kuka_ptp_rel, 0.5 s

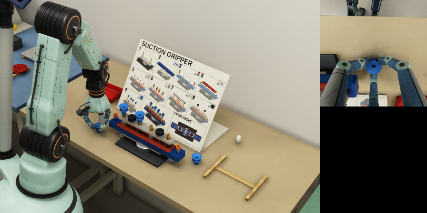R joints -31 -1 140 -10 32 -38, 230 146 876, 0 0 -100, 23 97 0, 25, tips 0 -20 146, 17 10 145, -19 11 146. Torso joints 191. Base. Camera -428 -1112 1966, 49 65 -58, 81 -59 2

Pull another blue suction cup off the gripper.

PTP_REL {A1 0.00, A2 -0.05, A3 0.04, A4 0.00, A5 -0.01, A6 0.00}
GRIP(43.2)
SET_thumb({thumb_x 0.0, thumb_y -8.9, thumb_z 1.2})
SET_index({index_x 7.9, index_y 4.6, index_z 0.7})
SET_middle({middle_x -7.4, middle_y 4.5, middle_z 0.2})
